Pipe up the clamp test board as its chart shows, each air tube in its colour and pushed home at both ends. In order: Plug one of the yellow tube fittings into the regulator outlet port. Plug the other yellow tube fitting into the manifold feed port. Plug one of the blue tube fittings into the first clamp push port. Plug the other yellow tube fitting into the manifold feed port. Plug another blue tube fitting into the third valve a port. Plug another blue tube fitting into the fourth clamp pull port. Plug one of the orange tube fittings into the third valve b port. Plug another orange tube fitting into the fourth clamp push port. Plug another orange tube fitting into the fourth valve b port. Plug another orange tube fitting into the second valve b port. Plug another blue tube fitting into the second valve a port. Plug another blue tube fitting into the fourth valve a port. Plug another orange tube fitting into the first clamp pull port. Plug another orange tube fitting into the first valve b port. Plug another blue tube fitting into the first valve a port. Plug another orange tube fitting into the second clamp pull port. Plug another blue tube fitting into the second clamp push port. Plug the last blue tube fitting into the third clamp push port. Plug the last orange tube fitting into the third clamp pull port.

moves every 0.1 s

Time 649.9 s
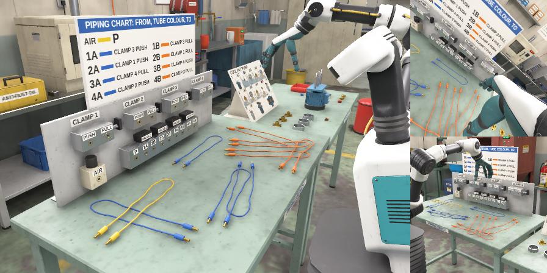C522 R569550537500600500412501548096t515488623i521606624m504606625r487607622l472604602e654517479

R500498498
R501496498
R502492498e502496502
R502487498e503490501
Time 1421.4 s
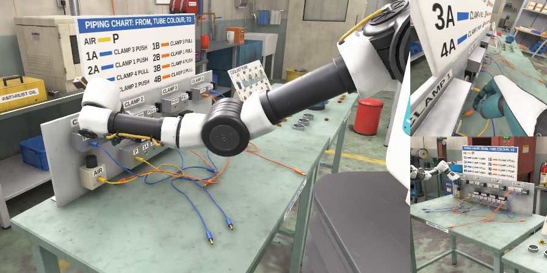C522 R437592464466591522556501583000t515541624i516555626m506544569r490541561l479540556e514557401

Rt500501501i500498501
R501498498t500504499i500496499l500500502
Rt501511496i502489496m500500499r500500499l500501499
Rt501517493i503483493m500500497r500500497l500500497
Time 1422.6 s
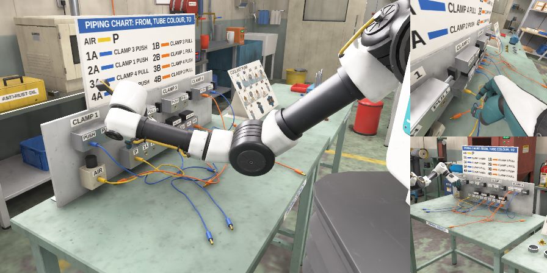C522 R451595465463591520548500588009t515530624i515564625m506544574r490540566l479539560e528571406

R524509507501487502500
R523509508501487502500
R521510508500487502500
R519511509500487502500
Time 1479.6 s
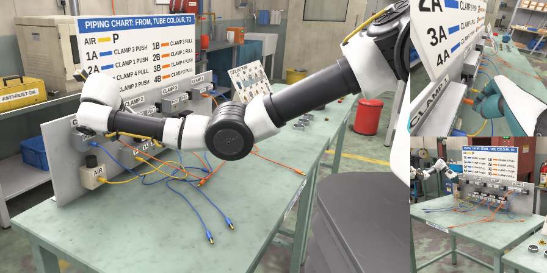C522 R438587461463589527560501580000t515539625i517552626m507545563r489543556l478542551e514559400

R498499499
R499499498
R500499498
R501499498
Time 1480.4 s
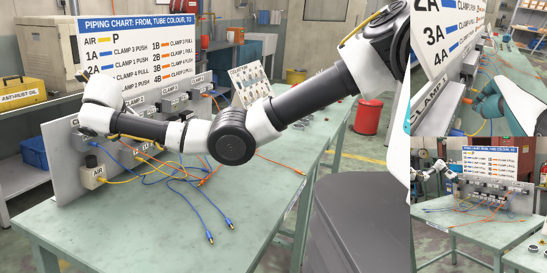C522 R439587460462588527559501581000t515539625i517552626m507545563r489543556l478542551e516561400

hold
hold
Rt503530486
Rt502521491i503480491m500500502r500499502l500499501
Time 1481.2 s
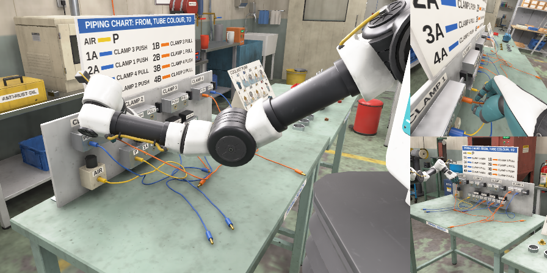C522 R439588460462588527559501581001t516535624i516559625m507544569r490541561l479540555e517562400

Rt499494500i499505499m500500502r500500502l500500502
Rt500499500i500500499m500500502
Ri500498501m500500502r500500502
R501497499m500500502r500500502l500500501
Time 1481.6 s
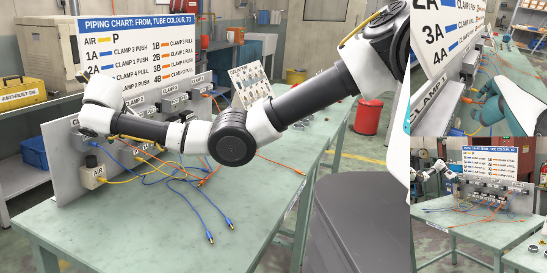C522 R439588460462588527559501581015t515526624i515568625m506544572r490541564l478540558e517562400

R501496499
R503492498r500499501
R506488497m500500501l501499501
R510485494
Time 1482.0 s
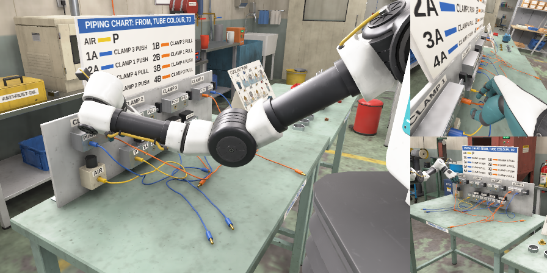C522 R440585459462588527559501581014t515526624i515567626m506544574r490540566l478540559e517562400

R514483491
R519481488
R521482487
R514488490
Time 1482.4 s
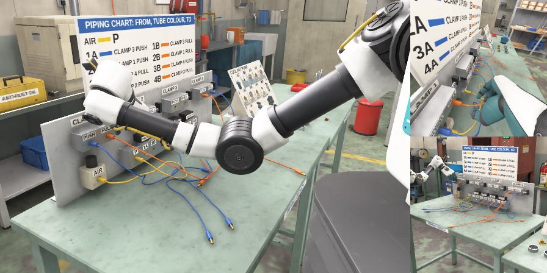C522 R447579455462588527559501581014t515526624i515567626m506544574r490540566l479539559e521567400

hold
R501498499
hold
hold
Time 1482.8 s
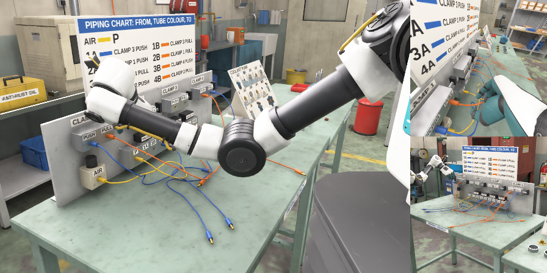C522 R448578455462588527559501581014t515526624i515567626m506544574r490540566l479539559e521568399

hold
hold
R502497499
hold
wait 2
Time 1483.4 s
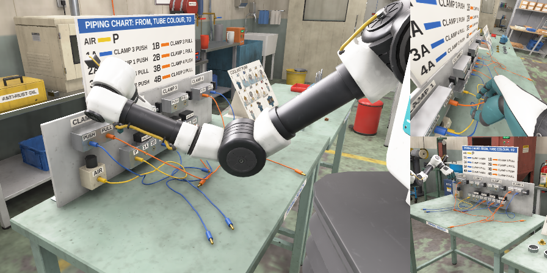C522 R448578455462588527559501581014t515526624i515567626m506544574r490540566l479539559e522568400

B499498498
B496493490
B491486480
B486479470
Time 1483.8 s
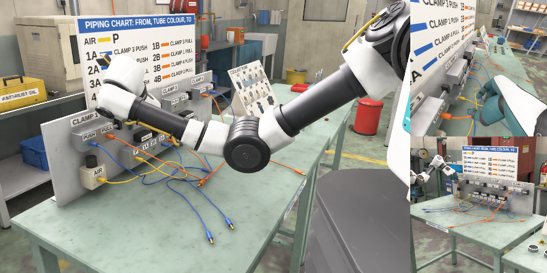C522 R455578464463588529563500578014t515526624i515567626m506544574r490540566l479539559e526568405

B482473463
B479468457
B478466453
B477466452
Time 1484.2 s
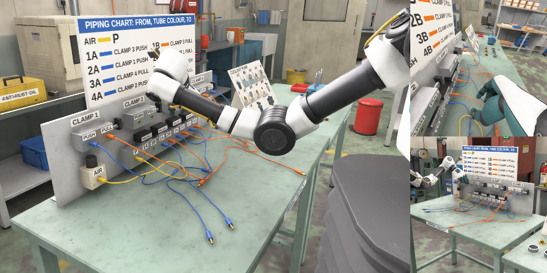C522 R484578495467588533573501569014t515526624i515567626m506544574r490540566l479539559e544568425

B478467454
B480471458
B484476465
B488481474
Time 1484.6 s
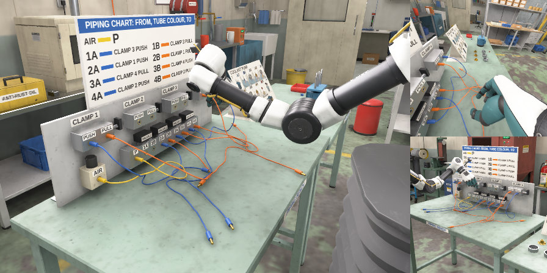C522 R513578517471588537580501560014t515526624i515567626m506544574r490540566l479539559e565568441

B492488483
hold
hold
hold
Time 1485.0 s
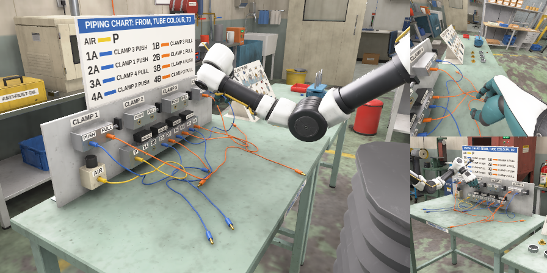C522 R517577520472588538581501558014t515526624i515567626m506544574r490540566l479539559e570568444

hold
hold
hold
hold
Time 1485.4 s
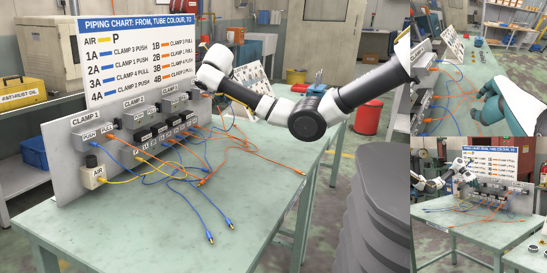C522 R517578520472588538581501558014t515526624i515567626m506544574r490540566l479539559e570568445

hold
hold
hold
hold
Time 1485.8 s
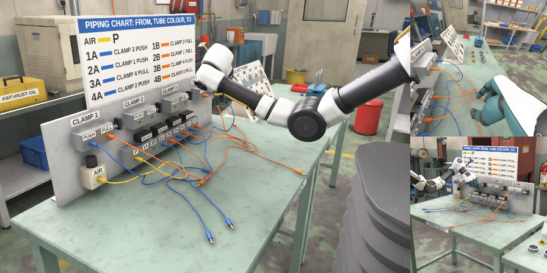C522 R517578520472588538581501558014t515526624i515567626m506544574r490540566l479539559e570568445

R503503496500496500500t500502500i500498499
R505508493500491500500t501507499i502491498m500500499r500500499
R506512490500487500500t500504500i500496500m499500500r501500500
R506513489500484500500t501508498i501492498m500500499r500500499
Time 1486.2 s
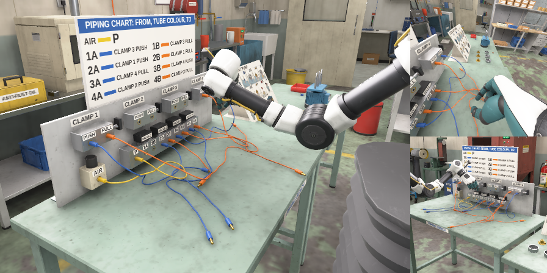C522 R518582517467589533572501569006t515531624i516561625m506544574r490540566l479539559e575572444

R504513489500482500500t499500501i499502501m500500501r500500501
R503512490501482500500t500507498i501493498m500500499r500500499l500500499
R502512491501482500500t499497501i499503501m500500501r500500501l500500501
R502511491500482500500
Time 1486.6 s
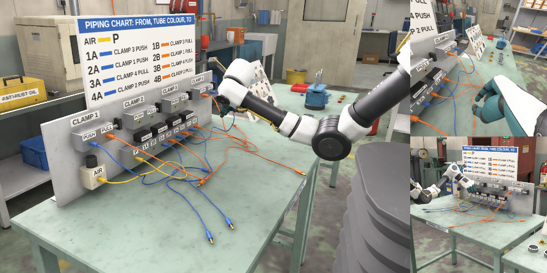C522 R519588513460588524552500585002t515534624i516559625m506544574r490540566l479539559e586580442

R502510491500481501500i499505501l500500501
R502509492500481501500
R502509492500482500500
R501508491500482500500
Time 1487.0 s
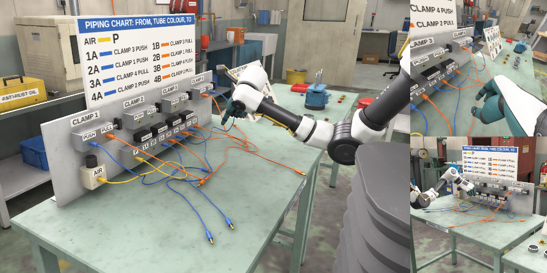C522 R519592510455588513528500596007t515531624i515562625m506544575r490540566l479539560e597584444

R500508491500482500500
R499509492500481501500
R499509493500482501500
R499508493500482500500
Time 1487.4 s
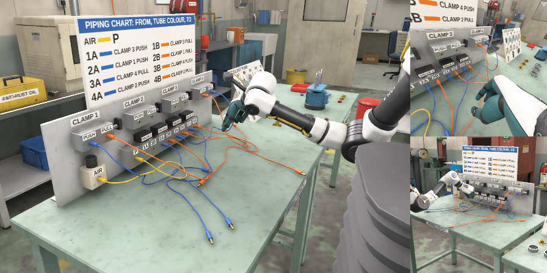C522 R519596507453588502506501600007t515531624i515562625m506544575r490540566l479539560e607585447

R499508492500482500500
R498508492500481500500
R498509493500481500500
R498508494500482501500
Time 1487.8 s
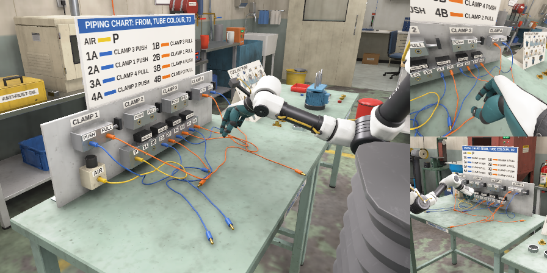C522 R518601503455588488476500597007t515531624i515562625m506544575r490540566l479539560e615583451

R499509494500482501500
R498509493500482500500
R498509493500482500500
R497509494500482500500
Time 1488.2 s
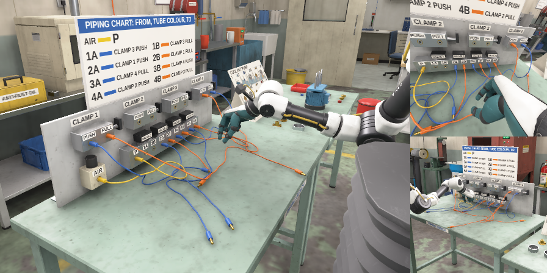C522 R517605501459588477452500588007t515531624i515562625m506544575r490540566l479539560e621580455

R497511494500481500500
R496511493500482501500
R496512492500482501500
R496512493500482500500
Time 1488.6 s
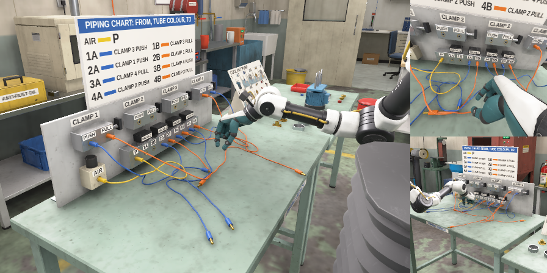C522 R516611498466588467431500572007t515531624i515562625m506544575r490540566l479539560e621578458

R495514494500481500500
R494516494500482500500
R495517493500485500500
R495517493500489500500
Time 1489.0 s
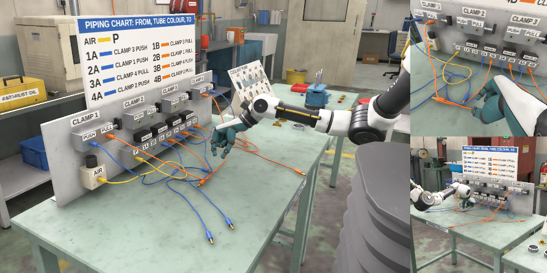C522 R514617496474588460417501556007t515531624i515562625m506544575r490540566l479539560e616577459

R496515494501494500500
R497513496
R499507497
hold
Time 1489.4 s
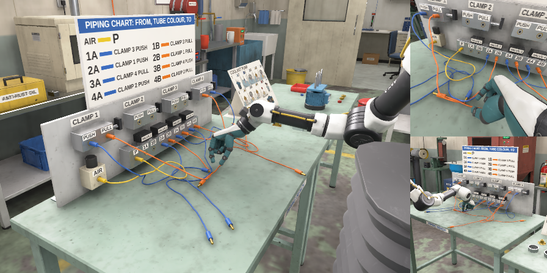C522 R513623494476588460414500551007t515531624i515562625m506544575r490540566l479539560e613579457

hold
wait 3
R500499499
R500499500
hold
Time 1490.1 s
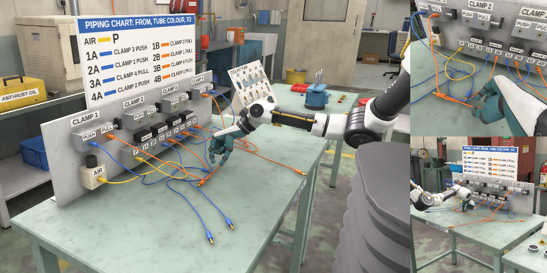C522 R513623494476588460414500551007t515531624i515562625m506544575r490540566l479539560e613579457

hold
hold
R499504497500498500500
R498509495500496500500
R498510496
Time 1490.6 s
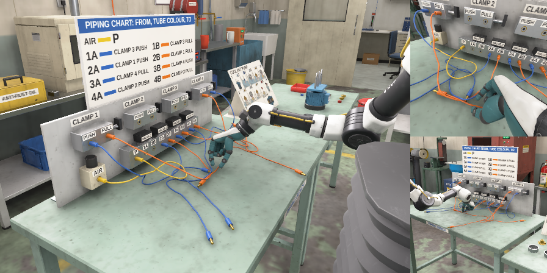C522 R512626493477588459412500548007t515531624i515562625m506544575r490540566l479539560e611579456

R499508498
R500506499
R501504499
R501502499
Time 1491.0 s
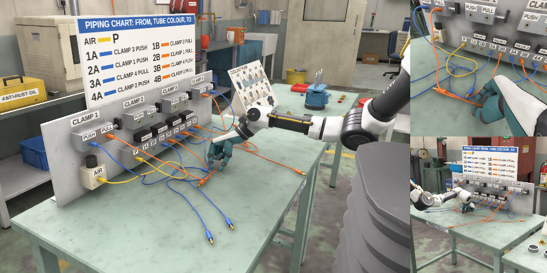C522 R512629494477588459412500548007t515531624i515562625m506544575r490540566l479539560e610579456

hold
hold
Rt499504500i500498500
Rt499505500i500496500
